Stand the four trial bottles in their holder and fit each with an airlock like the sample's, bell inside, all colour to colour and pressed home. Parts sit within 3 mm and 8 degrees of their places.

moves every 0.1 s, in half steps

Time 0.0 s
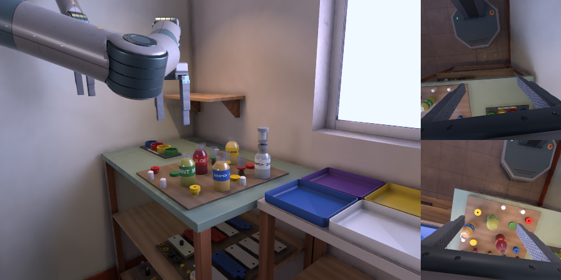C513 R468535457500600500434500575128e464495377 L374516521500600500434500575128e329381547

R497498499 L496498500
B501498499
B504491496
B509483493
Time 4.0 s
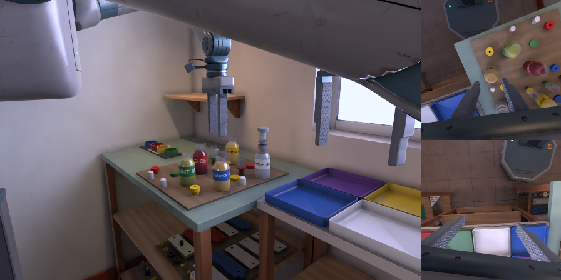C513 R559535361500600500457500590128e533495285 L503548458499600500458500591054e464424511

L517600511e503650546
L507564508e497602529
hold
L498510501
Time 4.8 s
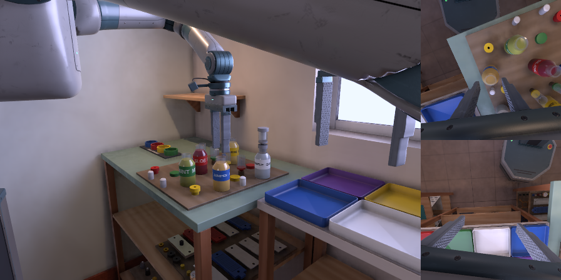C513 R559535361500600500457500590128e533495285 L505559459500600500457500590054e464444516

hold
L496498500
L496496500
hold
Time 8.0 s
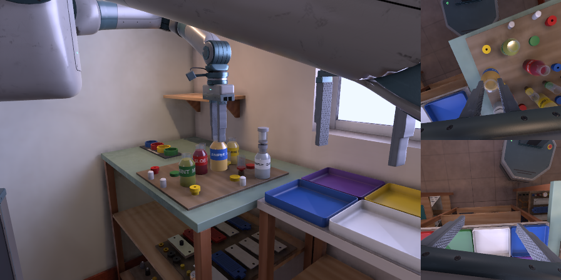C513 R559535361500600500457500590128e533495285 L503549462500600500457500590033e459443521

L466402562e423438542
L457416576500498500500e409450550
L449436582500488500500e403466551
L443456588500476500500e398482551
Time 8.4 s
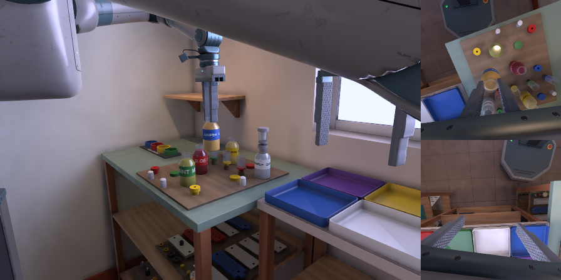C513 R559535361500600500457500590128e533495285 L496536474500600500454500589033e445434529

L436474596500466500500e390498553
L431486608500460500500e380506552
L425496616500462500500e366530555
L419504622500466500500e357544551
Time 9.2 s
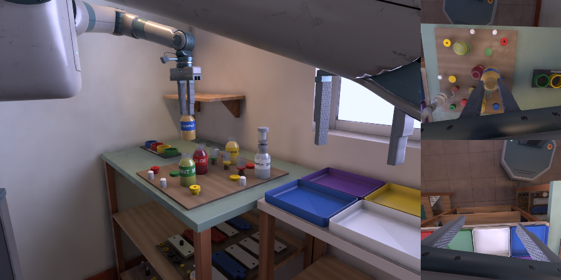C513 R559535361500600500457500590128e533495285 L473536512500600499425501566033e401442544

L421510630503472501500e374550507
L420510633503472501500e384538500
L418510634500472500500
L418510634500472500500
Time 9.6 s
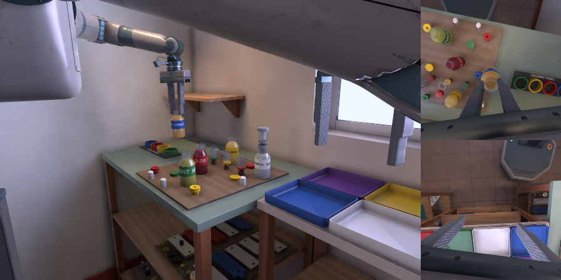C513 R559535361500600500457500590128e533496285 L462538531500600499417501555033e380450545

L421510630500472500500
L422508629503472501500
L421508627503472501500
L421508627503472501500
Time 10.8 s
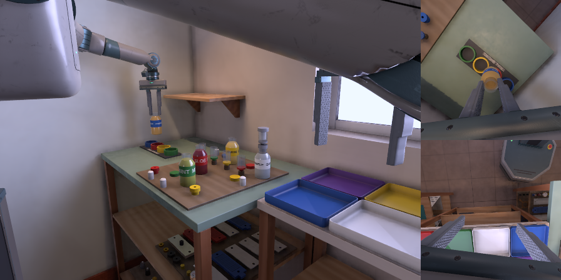C513 R559535361500600500457500590128e533495285 L424547595500600499400500504033e362457541

L436532608503476501500
L439546609
L450560591
L462564564
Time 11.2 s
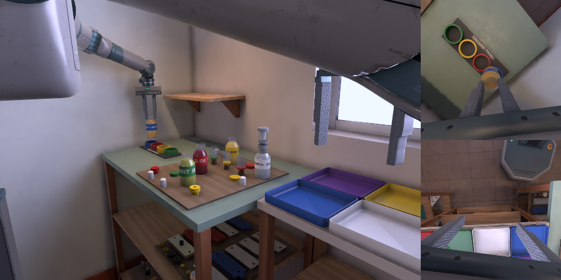C513 R559535361500600500457500590128e533495285 L415556611501600498400501497033e370459543

L477548533
hold
hold
L501496497
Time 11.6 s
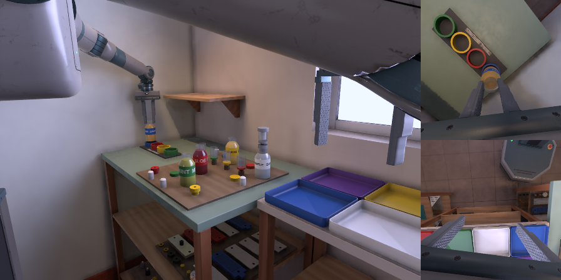C513 R558535361500600500457500590128e533495285 L413561614500600500400500497033e375462544

hold
hold
L498496496
L496496493
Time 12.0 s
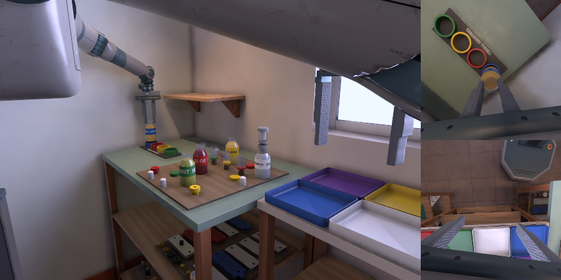C513 R559535361500600500457500590128e533495285 L413561614500600500400500497033e376462544

hold
L498498492
L499502494
L499506494
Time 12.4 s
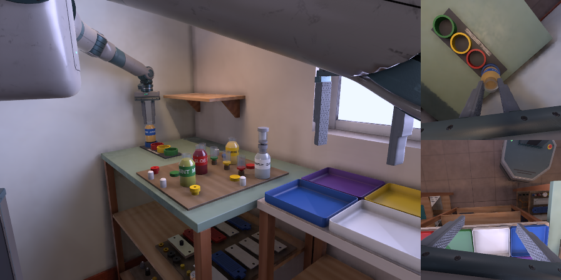C513 R558535361500600500457500590128e533495285 L413562614500600500400500497033e375462544

hold
hold
hold
hold
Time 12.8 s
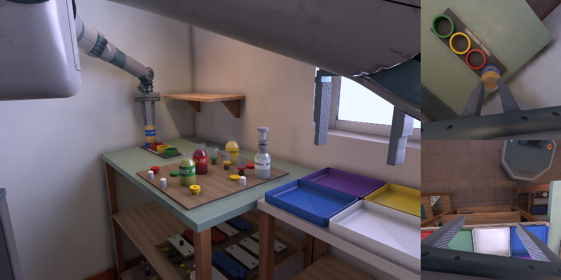C513 R559535361500600500457500590128e533495285 L413563613500600500400500497033e375463544

hold
hold
L501492493
hold
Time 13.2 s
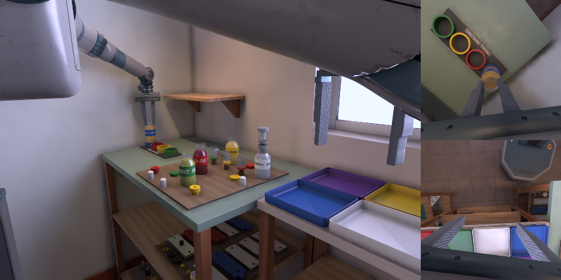C513 R559535361500600500457500590128e533495285 L413563613500600500400500497033e375463544

hold
hold
L498508496
L499520498
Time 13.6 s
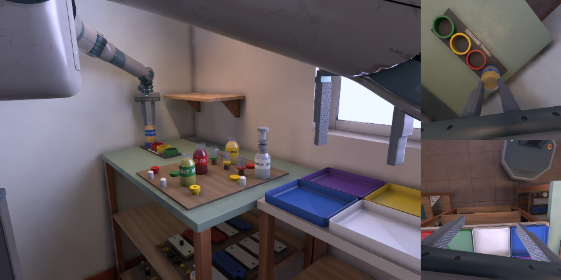C513 R559535361500600500457500590128e533495285 L413563613500600500400500497033e375463544

L501528497
L501526497
L501516497
L498508496500500500517
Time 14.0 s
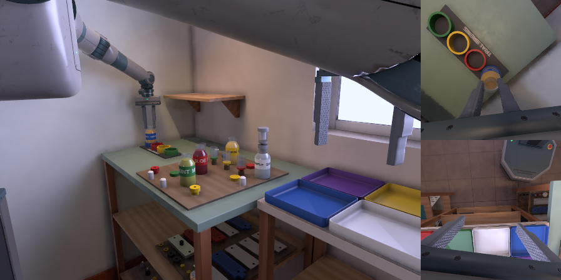C513 R559535361500600500457500590128e533495285 L413568613500600499400500497033e377465544

hold
hold
hold
hold
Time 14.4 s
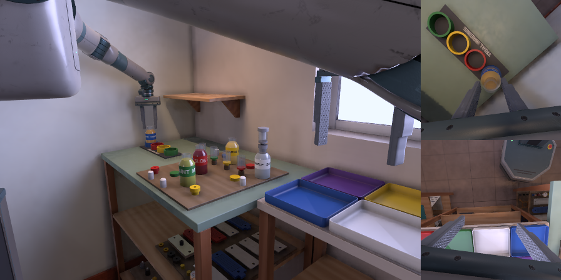C513 R558535361500600500457500590128e533495285 L413568613500600499400500497050e378465544

hold
hold
L499466494e494480501
L501436490
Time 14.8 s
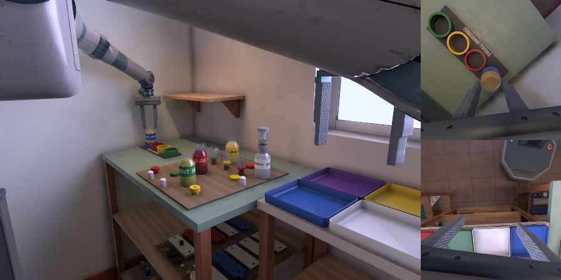C513 R559535361500600500457500590128e533495285 L413566613500600500400500497050e377465544

L513414474
L526414452
L545434423
L558456402
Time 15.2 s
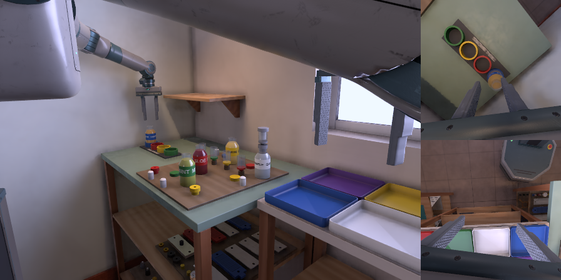C513 R558535361500600500457500590128e533496285 L418554605500600500400500497050e368459543

L568478387
L575488379
L577494374
L579494373499500498504
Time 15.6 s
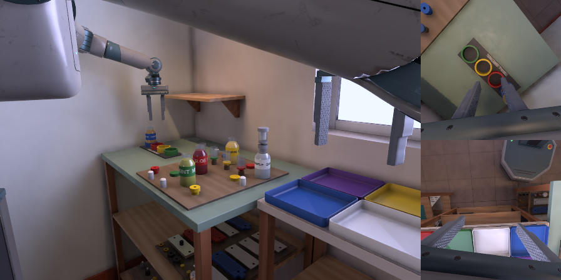C513 R559535361500600500457500590128e533496285 L430553586500600500400500497050e363459541

L578494375
Re500500500 L579494377499500498497e529488507
L581496378
L583496377
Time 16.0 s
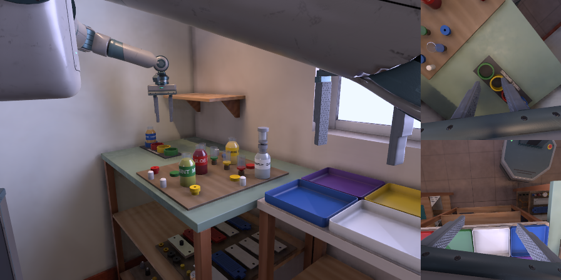C513 R558535361500600500457500590128e533495285 L443552567500600501400500497052e365457542

L580496376
L576494376
L573494376
L569494376e578484510
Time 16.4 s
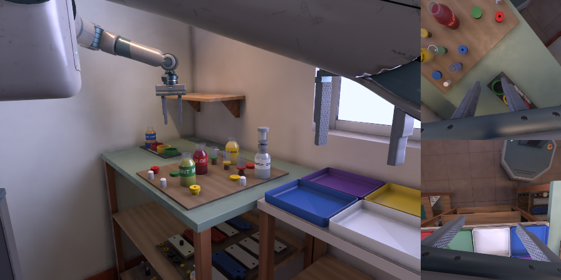C513 R559535361500600500457500590128e533495285 L456552548500600501400500497052e374456544

L569496376
L570494377498500501504
L571494379
L570496377
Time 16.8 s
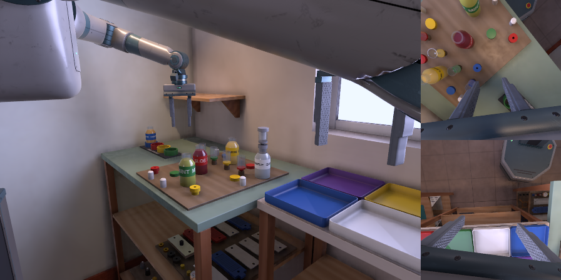C513 R559535361500600500457500590128e533496285 L467551528499600500400500496056e388454545

L572494377e616488496
L572494377499500498500e622486490
L574500377
L573514383
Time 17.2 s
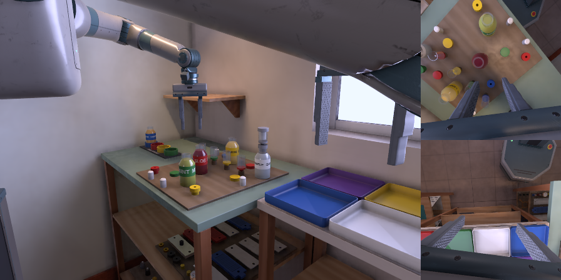C513 R559535361500600500457500590128e533495285 L479551509500600501400500496056e407451544

L557534405499500498503
L537548434
L518540465499500498497
L505524484
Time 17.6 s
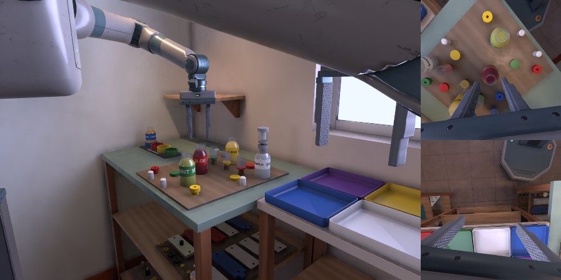C513 R559535361500600500457500590128e533495285 L486558498500600500400500496054e421455541

hold
hold
hold
hold
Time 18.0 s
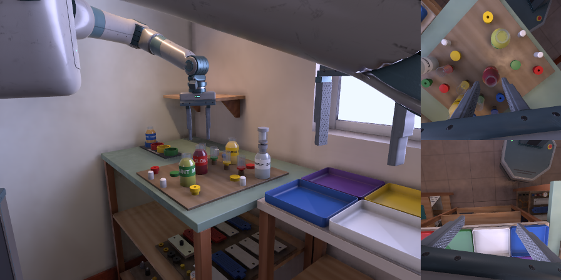C513 R559535361500600500457500590128e533495285 L486559498500600500400500496054e422456541

hold
hold
hold
hold
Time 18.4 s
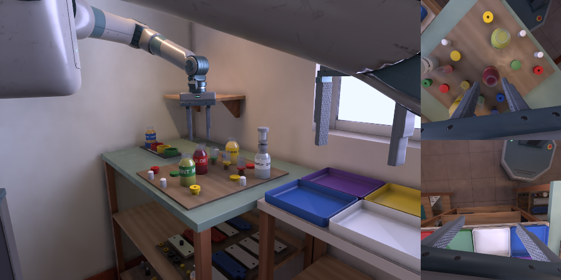C513 R559535361500600500457500590128e533495285 L486559498500600500400500496054e422456541

L496500502
hold
L496500502
hold
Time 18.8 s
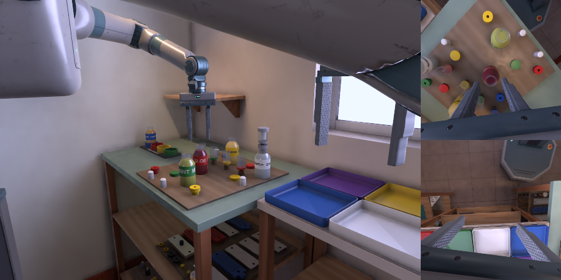C513 R559535361500600500457500590128e533495285 L486559498500600500400500496054e421456541

hold
hold
L496518502
L497538504
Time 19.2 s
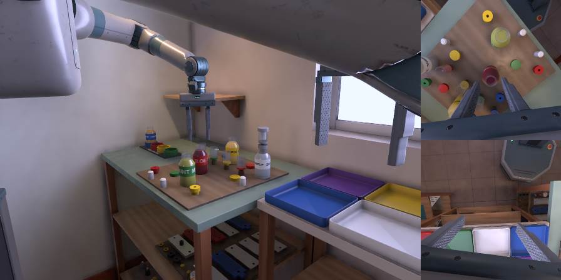C513 R559535361500600500457500590128e533495285 L486559499500600500400500496054e421456541

L497552504
L496550502
L497534499
L496518497500500500500
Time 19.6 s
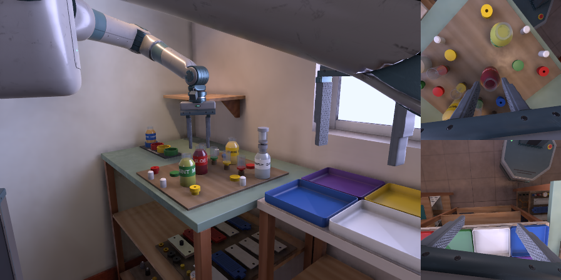C513 R559535361500600500457500590128e533495285 L486568499500600500400500496054e423461541

L497506499
L497500499
hold
L497498499500500500460
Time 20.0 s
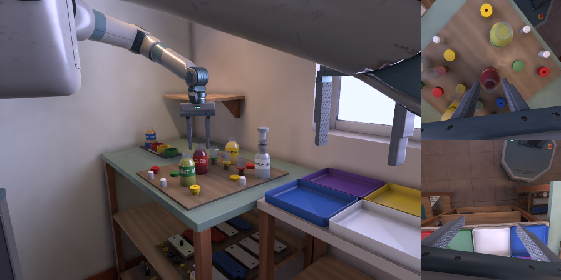C513 R559535361500600500457500590128e533495285 L485568499500600500400500496052e423461541

L497498499500500500460
L497498499500500500463
hold
hold
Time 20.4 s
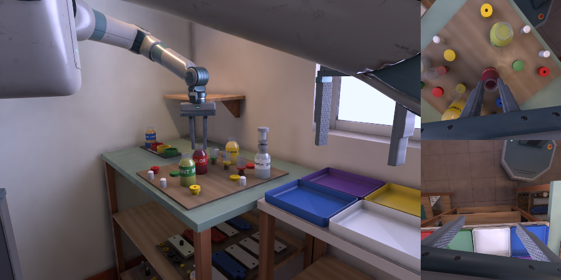C513 R559535361500600500457500590128e533495285 L486568499500600500400500496033e423461541

hold
L492470511
L482442526e469466510
L469428551
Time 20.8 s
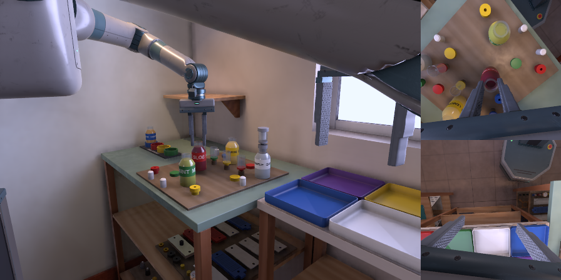C513 R559535361500600500457500590128e533495285 L484563501500600500400500496033e420459542

L452434570500502500500
L442452582500512500500
L443466588500524500500
L441478596500536500500e406488511
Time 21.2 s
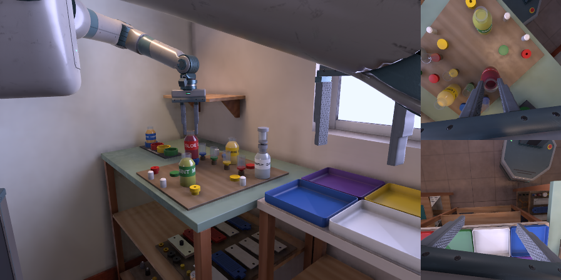C513 R558535361500600500457500590128e533495285 L476556515500600500400500504033e405455545

L436484608500544500500e405492506
L427484617502544499500e399498503
L421482623502542499500e394502499
L420484624502538499500e404506495
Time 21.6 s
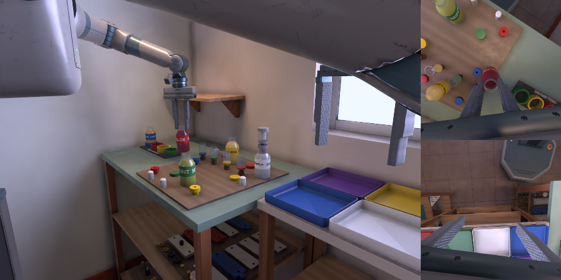C513 R559535361500600500457500590128e533495285 L464554534500600500404501528033e388454545

L420486624501538502500e418504492
L422490625501536502500
L422492625503536501500
L422490625502536499500
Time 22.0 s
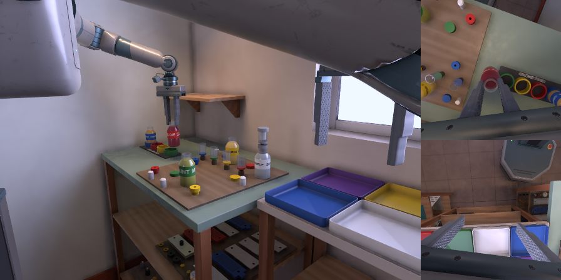C513 R559535361500600500457500590128e533495285 L452553554500600499412500547033e374455544

L420488626502536499500
L420488626502540499500
L423490622503544501500
L428496610503548501500
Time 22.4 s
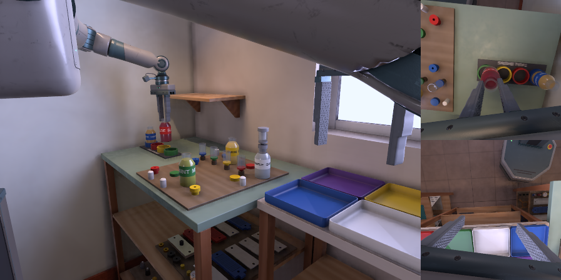C513 R558535361500600500457500590128e533495285 L441552572501600499422501563033e366457542

L433500598503546501500
L434506596503536501500
L430514597503522501500e512500505
L436528587e522502506
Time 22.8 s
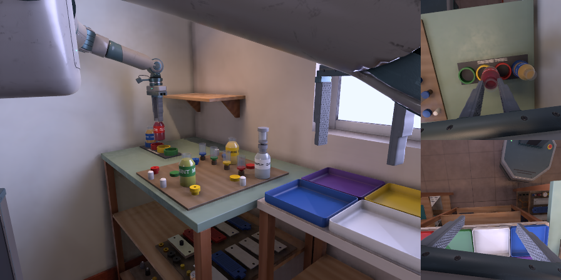C513 R559535361500600500457500590128e533495285 L429554591500600499438501578033e365458542

L448538572e530504509
L467532543
hold
hold
